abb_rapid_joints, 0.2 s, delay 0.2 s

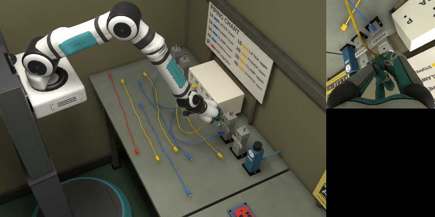R joints 34 56 97 -64 -21 39, 668 -312 182, 66 -5 -75, 75 -5 66, 23, tips 0 32 90, 10 -1 145, -3 -11 124, 8 -14 107, -10 -1 145. Torso joints 940. Base. Camera -77 -1137 1398, 34 60 -73, 87 -49 0
MoveAbsJ [34.2,55.6,97.1,-63.9,-21.5,38.7], vmax, fine, tool0;
g_MoveTo 23.4;
Set_thumb [0.0,32.0,90.5];
Set_index [9.6,-0.9,144.7];
Set_middle [-3.0,-10.7,124.1];
Set_ring [7.9,-13.8,106.9];
Set_little [-10.0,-1.1,144.9];
Set_torso [939.7];
Set_base [0.0,0.0,0.0];

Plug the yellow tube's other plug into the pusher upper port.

MoveAbsJ [32.2,59.6,91.8,-73.7,-17.6,49.3], vmax, fine, tool0;
g_MoveTo 30.2;
Set_thumb [0.0,28.2,99.6];
Set_index [-4.0,0.8,136.7];
Set_middle [-11.7,-16.1,110.8];
Set_ring [12.4,-16.2,94.0];
Set_little [3.7,-0.2,136.9];
Set_base [0.2,-0.1,0.0];
